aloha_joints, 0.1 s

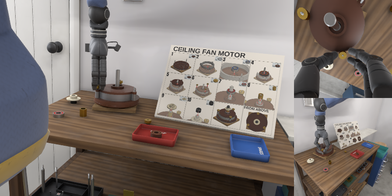R joints 111 8 -124 92 -59 20 -38, 794 52 103, 0 0 -100, -86 -50 0, 28, tips 0 -26 177, 15 24 178, -15 24 178. Torso joints 683. Base. Camera -189 -428 350, 93 26 -26, 29 -96 7
[1.945, 0.148, -2.165, 1.605, -1.028, 0.346, -0.655, 0.19, 0.000, -0.026, 0.177, 0.015, 0.024, 0.178, -0.015, 0.024, 0.178, 0.683, 0.000, 0.000, 0.000]

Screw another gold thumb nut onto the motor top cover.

[1.990, 0.120, -2.239, 1.619, -0.943, 0.382, -1.061, 0.19, 0.000, -0.026, 0.177, 0.015, 0.024, 0.178, -0.015, 0.024, 0.178, 0.684, 0.000, 0.000, 0.000]
